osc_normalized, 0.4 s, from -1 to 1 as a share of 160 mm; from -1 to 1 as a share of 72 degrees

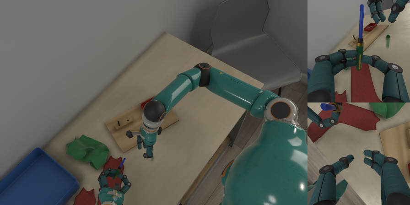R 483 35 920, 10 24 -96, 71 -70 -10, 24, tips 0 -21 145, 12 20 147, -12 20 146. L 539 153 891, 41 -85 -34, -88 -27 -40, 7, tips 0 13 129, 12 -11 130, -12 -11 130. Base. Camera 182 417 2010, 29 -46 -84, -88 -48 -4

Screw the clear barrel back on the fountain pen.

[-0.067, -0.160, -0.280, -0.148, 0.049, 0.101, 0.62, 0.000, 0.000, 0.000, 0.000, 0.000, 0.000, 0.000, 0.000, 0.000, 0.000, 0.000, 0.000, 0.000, 0.000, 0.000, 1.00, 0.000, 0.000, 0.000, 0.000, 0.000, 0.000, 0.000, 0.000, 0.000, 0.000, 0.000, 0.000]
